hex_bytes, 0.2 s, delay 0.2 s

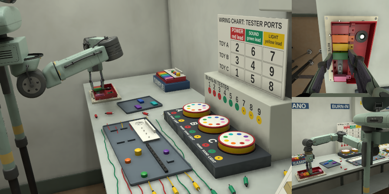R -319 461 1676, 0 100 0, 97 0 25, 44. Base. Camera 522, -3 31 95, 100 9 0

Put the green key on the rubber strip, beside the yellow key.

801800826800800800ADE800800800
